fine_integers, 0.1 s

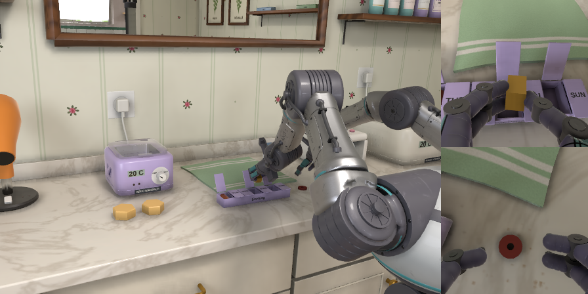R 525 -134 850, 47 9 -88, 39 -91 11, 37, tips 0 -24 84, 8 24 85, -8 23 85. L 490 35 873, 79 -16 -59, -16 -99 5, 9, tips 0 11 96, 8 -9 97, -8 -9 97. Camera -358 587 1224, 86 -44 -27, -45 -89 3
52457,-13355,85041,29632,6485,7730,3676,0,-2442,8436,760,2378,8476,-760,2350,8528,49004,3531,87340,27010,-1917,13541,910,0,1104,9569,760,-931,9672,-760,-940,9677

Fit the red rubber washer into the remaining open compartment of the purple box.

52804,-13287,83007,29364,5708,7960,3613,0,-2414,8425,760,2328,8450,-760,2348,8508,49745,3544,86109,27198,-2262,14015,0,0,-117,9009,760,155,9205,-760,110,9267
